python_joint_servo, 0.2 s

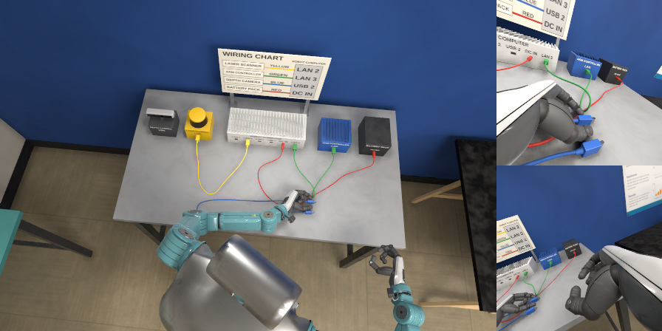R joints -11 66 9 119 97 -31 35, 449 -276 181, 15 85 -50, 99 -15 4, 8, tips 18 30 106, 18 64 108, 7 43 74. L joints 27 19 -57 95 -29 -46 134, 536 9 13, 50 -71 -50, -83 -56 -4, 12, tips 15 -28 125, 15 -66 125, 6 -43 74. Torso joints 339. Base. Camera 15 -37 1434, 33 23 -92, 58 -82 1
right.servo_j([-0.195, 1.147, 0.163, 2.081, 1.688, -0.534, 0.607])
right.gripper.move(0.008)
right.move_thumb(0.018, 0.030, 0.106)
right.move_index(0.018, 0.064, 0.108)
right.move_middle(0.007, 0.043, 0.074)
left.servo_j([0.475, 0.334, -0.995, 1.663, -0.506, -0.802, 2.337])
left.gripper.move(0.012)
left.move_thumb(0.015, -0.028, 0.125)
left.move_index(0.015, -0.066, 0.125)
left.move_middle(0.006, -0.043, 0.074)
torso.move(0.339)
base.move(0.000, 0.000, 0.000)

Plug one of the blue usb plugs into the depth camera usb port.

right.gripper.move(0.009)
left.servo_j([0.471, 0.343, -0.992, 1.671, -0.504, -0.802, 2.335])
